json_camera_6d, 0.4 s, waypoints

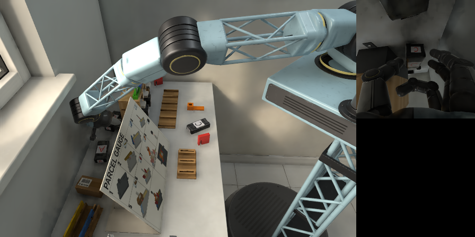R -334 13 1152, 4 16 99, -98 -21 7, 62, tips 0 -43 176, 30 43 178, 0 43 178, -30 -25 119. Base. Camera 840, 0 -74 -67
{"arm": {"position": [-0.334, 0.013, 1.152], "rotation": [-0.214, 0.966, -0.145, -0.976, -0.206, 0.071], "gripper": 0.062, "thumb": [0.000, -0.043, 0.176], "index": [0.030, 0.043, 0.178], "middle": [0.000, 0.043, 0.178], "ring": [-0.030, -0.025, 0.119]}, "base": [0.000, 0.000, 0.000]}

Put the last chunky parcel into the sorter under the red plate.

{"arm": {"position": [-0.334, 0.024, 1.169], "rotation": [-0.211, 0.962, -0.174, -0.976, -0.200, 0.081], "gripper": 0.062, "thumb": [0.000, -0.043, 0.176], "index": [0.030, 0.043, 0.178], "middle": [0.000, 0.043, 0.178], "ring": [-0.030, -0.025, 0.119]}, "base": [0.000, 0.000, 0.000]}
